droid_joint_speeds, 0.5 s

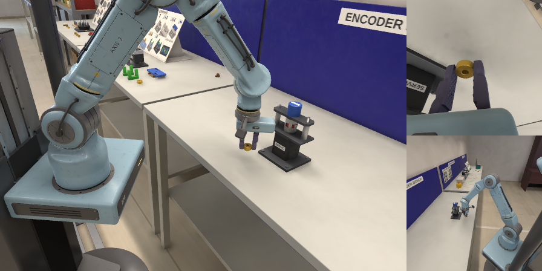R joints 0 30 15 113 -24 45 -79, 514 86 61, 0 0 -100, -100 2 0, 25. Torso joints 507. Base. Camera 424 -626 497, -4 86 -50, 100 6 3

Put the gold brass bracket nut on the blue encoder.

[0.23, -0.08, 0.16, -0.56, -0.20, 0.77, -1.15, 1.00, 0.001, 0.000, 0.000, 0.000]
